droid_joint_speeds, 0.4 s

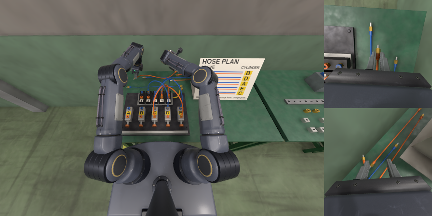R joints -8 76 24 41 -89 71 -90, 753 -141 125, 47 -49 -73, -72 -69 0, 46. L joints -7 71 -6 35 -28 79 -80, 682 203 101, 1 22 -98, 100 -4 0, 10. Torso joints 568. Base. Head 0 60. Camera 42 0 715, 50 0 -87, 0 -100 0

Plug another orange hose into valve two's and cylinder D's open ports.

[0.12, 0.19, -0.17, -0.02, -0.30, -0.49, 0.03, 0.58, -0.02, 0.02, 0.02, -0.01, 0.02, 0.00, 0.03, 1.00, 0.000, 0.000, 0.000, 0.000, 0.00, 0.00]
